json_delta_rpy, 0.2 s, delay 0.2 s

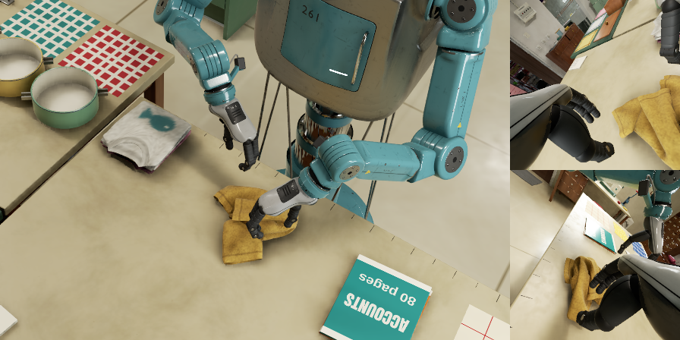R 363 -49 893, 0 -1 -100, 33 94 0, 43, tips 15 18 124, 21 76 125, 4 76 125. L 482 115 901, 0 0 -100, -78 62 0, 47, tips 15 -16 124, 21 -77 125, 4 -78 125. Base. Camera 1328 477 2166, -57 -29 -77, -54 84 9

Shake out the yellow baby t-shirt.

{"right": {"position": {"x": -6.4, "y": 19.4, "z": -8.6}, "rotation": {"roll": -0.1, "pitch": -0.1, "yaw": 6.8}}, "left": {"position": {"x": 7.6, "y": -13.1, "z": -10.0}, "rotation": {"roll": 0.2, "pitch": 0.3, "yaw": -3.8}}}
